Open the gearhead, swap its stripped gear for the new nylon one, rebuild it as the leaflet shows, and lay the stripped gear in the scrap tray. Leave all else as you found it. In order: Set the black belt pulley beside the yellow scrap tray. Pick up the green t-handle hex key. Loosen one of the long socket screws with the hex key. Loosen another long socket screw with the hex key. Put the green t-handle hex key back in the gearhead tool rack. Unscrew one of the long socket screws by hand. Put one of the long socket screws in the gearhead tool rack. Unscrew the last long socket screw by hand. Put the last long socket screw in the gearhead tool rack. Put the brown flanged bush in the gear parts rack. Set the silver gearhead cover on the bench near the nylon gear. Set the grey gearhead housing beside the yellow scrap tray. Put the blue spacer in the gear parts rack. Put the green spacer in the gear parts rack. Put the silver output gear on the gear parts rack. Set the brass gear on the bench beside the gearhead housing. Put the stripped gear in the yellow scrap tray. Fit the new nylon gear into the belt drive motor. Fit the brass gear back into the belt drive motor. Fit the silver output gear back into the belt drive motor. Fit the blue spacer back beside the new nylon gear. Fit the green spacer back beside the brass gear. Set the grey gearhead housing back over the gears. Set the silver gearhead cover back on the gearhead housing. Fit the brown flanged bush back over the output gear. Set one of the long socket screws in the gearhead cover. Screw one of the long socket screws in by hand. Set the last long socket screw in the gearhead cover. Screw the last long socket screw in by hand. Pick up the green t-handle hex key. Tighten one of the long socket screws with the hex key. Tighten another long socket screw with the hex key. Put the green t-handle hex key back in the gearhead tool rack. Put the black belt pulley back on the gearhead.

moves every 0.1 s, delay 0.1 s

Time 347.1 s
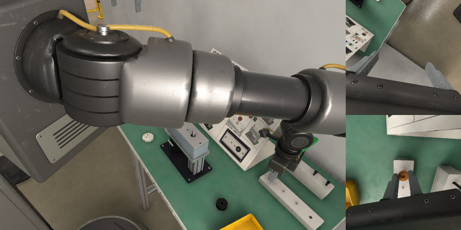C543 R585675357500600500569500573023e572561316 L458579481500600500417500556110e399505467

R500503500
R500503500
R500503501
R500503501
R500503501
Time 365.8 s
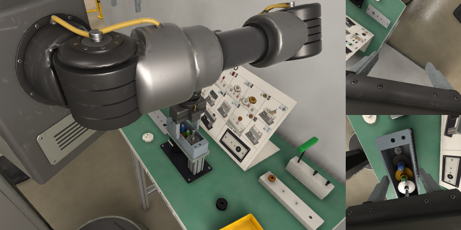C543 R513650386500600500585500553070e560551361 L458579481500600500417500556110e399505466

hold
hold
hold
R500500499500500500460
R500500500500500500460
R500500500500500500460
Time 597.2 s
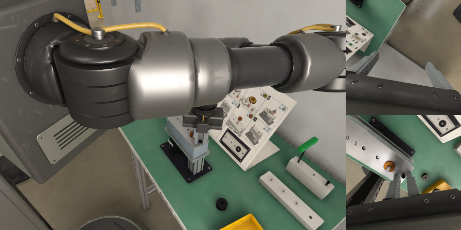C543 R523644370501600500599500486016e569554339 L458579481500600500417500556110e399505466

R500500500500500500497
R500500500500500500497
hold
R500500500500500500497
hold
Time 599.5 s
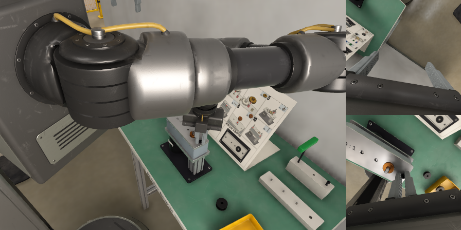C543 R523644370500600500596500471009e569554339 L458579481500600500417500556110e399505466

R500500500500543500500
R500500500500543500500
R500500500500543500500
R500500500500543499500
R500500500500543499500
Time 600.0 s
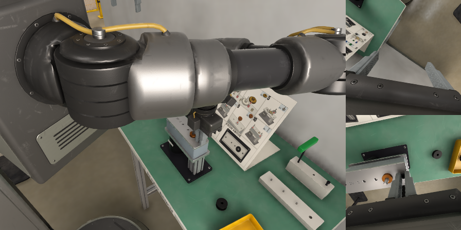C543 R523644370500600500550499414009e569555339 L458579481500600500417500556110e399505466

R500500500501544500500
R500500500501543500500
R500500500500543500500
R500500500500543500500
R500500500500543500500
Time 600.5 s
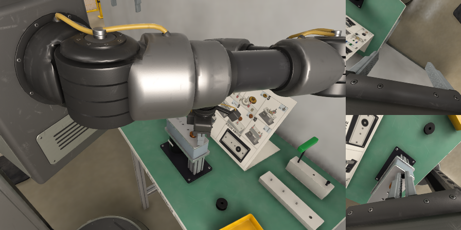C543 R523644370501600500478500402009e569556338 L458579481500600500417500556110e399505466

R500500500500543500500
R500500500500543500500
R500500500500543500500
R500500500500543500500
R500500500500543500500
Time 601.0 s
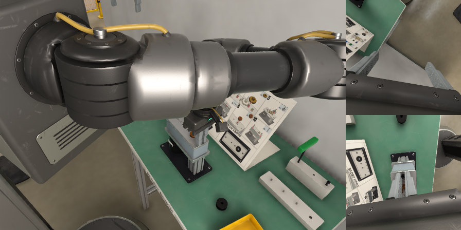C543 R523644370500600499418500443009e569557338 L458579481500600500417500556110e399505466

R500500500500543500500
R500500500500543500500
R500500500500539500500
R500500500500525500500
hold
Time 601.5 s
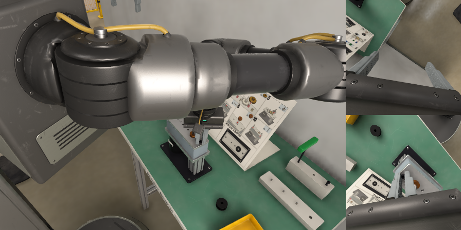C543 R523644370500600499401500510009e569558337 L458579481500600500417500556110e399505466

hold
hold
R500500500500500500507
hold
hold
hold
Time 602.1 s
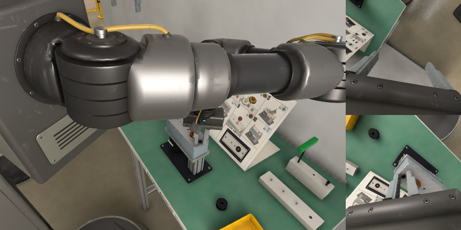C543 R523644370500600499401500514016e569558337 L458579481500600500417500556110e399505466

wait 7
R500500500500497500500
R500500500500486500500
R500500500500474500500
R500500500500468500500
R500500500500466500500
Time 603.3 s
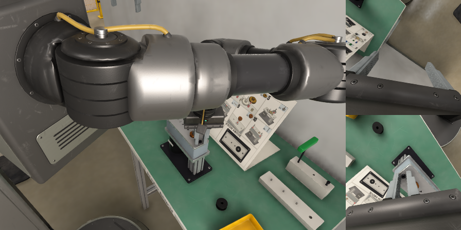C543 R523644370500600499400500491016e569558337 L458579481500600500417500556110e399505466

R500500499500466500500
R500499499500466500500
R500499500500467500500
R500500500500467500500
R500500500500467500500
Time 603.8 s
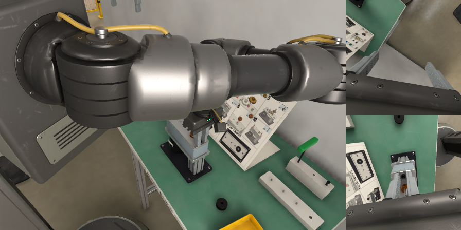C543 R523644370500600499422500438016e569559337 L458579481500600500417500556110e399505466

R500500500500467500500
R499500500500466500500
R499500500500466500500
R500500500500466500500
R500500500500467500500
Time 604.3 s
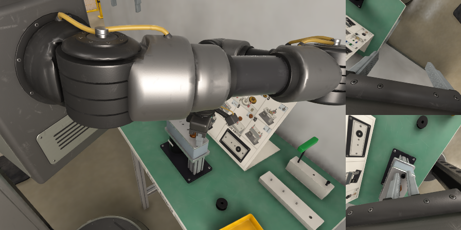C543 R523644370500600499469499405016e569559337 L458579481500600500417500556110e399505466

R500500500500467500500
R500500500500466500500
R500500500500466500500
R500500500500467500500
R500500500500467500500
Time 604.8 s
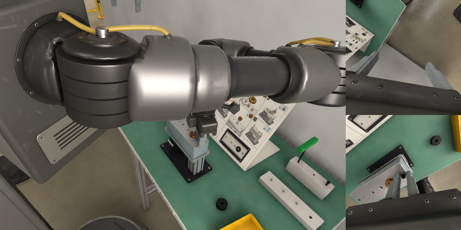C543 R523644370501600500527499404016e569560337 L458579481500600500417500556110e399505466

R500500500500467500500
R500500500500466500500
R500499500500466500500
R500499500500466500500
R500500500500467500500
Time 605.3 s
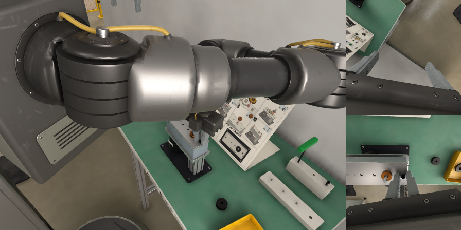C543 R523644370501600500575499434016e569561337 L458579481500600500417500556110e399505466

R500500499500467500500
R500500500500467500500
R500500500500469500500
R500500500500480500500
hold
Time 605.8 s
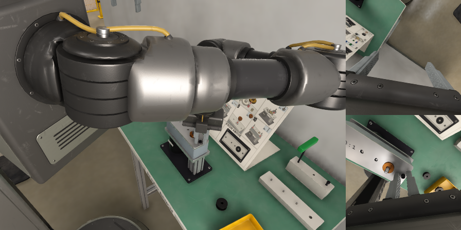C543 R523644370501600500598499483016e569561336 L458579481500600500417500556110e399505466

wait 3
R499500500
hold
hold
R500500500500500500497
R500500500500500500497
hold
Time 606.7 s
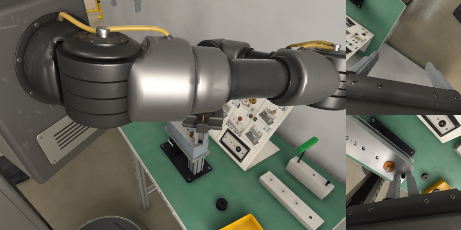C543 R523644370501600500599499486016e569561336 L458579481500600500417500556110e399505466

hold
R500500500500500500497
hold
R500500500500500500497
hold
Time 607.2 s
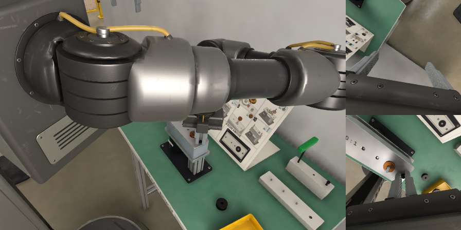C543 R523644370501600500599499486010e569561336 L458579481500600500417500556110e399505466

hold
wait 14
R500500500501504500500
R500500500501518500500
R500500500500533500500
R500500500500541500500
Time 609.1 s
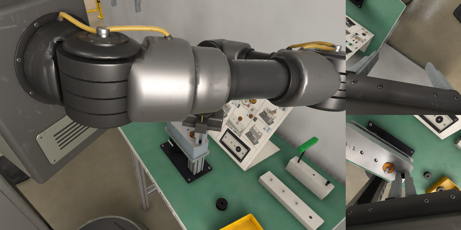C543 R523644370501600501596499471009e569561336 L458579481500600500417500556110e399505466

R500500500500544500500
R500500500500544500500
R500500500500543500500
R500500500500543500500
R500500500500543500500
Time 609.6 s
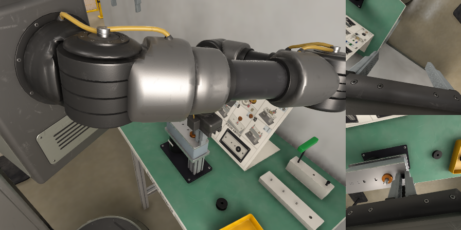C543 R523644370501600500550500413009e569562336 L458579481500600500417500556110e399505466

R500500499500543500500
R500500499500543500500
R500500499500543500500
R500500500500543500500
R500500500500543500500
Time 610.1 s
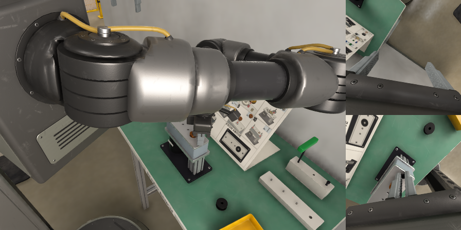C543 R523644370501600499478500402009e569563336 L458579481500600500417500556110e399505466

R500500500500544500500
R500500500500543500500
R500500500500543500500
R500500500500544500500
R500500500500543500500
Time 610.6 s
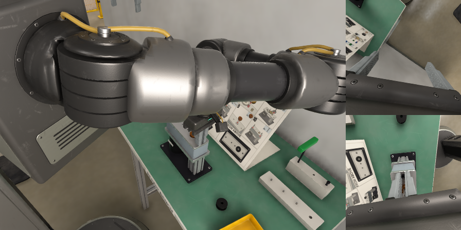C543 R523644370500600499418500443009e569563336 L458579481500600500417500556110e399505466

R500500500500543500500
R500500500500543500500
R500500500500540500500
R500500500500525500500
hold
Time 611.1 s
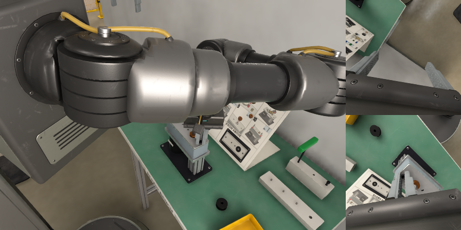C543 R523644370499600499401500511009e569563335 L458579481500600500417500556110e399505466

hold
R500500500500500500507
hold
hold
hold
hold
